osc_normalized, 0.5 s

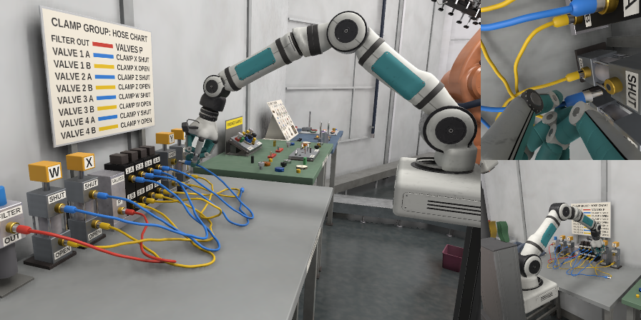R 774 81 130, 29 10 -95, 48 -88 5, 17, tips 0 -10 148, -20 6 93, 17 23 146, -6 9 147, 13 4 124. Base. Camera 160 1069 393, 40 -89 -22, -91 -41 1

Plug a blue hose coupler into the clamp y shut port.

[0.042, 0.014, 0.011, -0.011, 0.122, -0.029, 0.97, 0.000, 0.000, 0.000, 0.000, 0.000, 0.000, 0.000, 0.000, 0.000, 0.000, 0.000, 0.000, 0.000, 0.000, 0.000, 0.000, 0.000, 0.000]
